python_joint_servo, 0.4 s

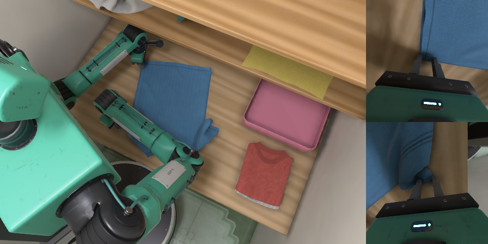R joints 38 -7 -101 85 39 -84 -4, 259 187 14, -1 1 -100, -97 -24 0, 28. L joints 7 11 2 90 10 -97 -51, 507 347 14, 0 0 -100, -75 -66 0, 28. Torso joints 823. Base. Camera 174 -379 1265, 22 29 -93, 77 -64 -2
right.servo_j([0.670, -0.127, -1.769, 1.489, 0.684, -1.470, -0.062])
right.gripper.move(0.028)
left.servo_j([0.120, 0.191, 0.043, 1.573, 0.182, -1.700, -0.891])
left.gripper.move(0.028)
torso.move(0.823)
base.move(0.000, 0.000, 0.000)

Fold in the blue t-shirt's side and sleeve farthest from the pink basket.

right.servo_j([0.669, -0.127, -1.769, 1.484, 0.684, -1.466, -0.065])
right.gripper.move(0.023)
left.servo_j([0.123, 0.190, 0.044, 1.566, 0.186, -1.705, -0.892])
left.gripper.move(0.023)
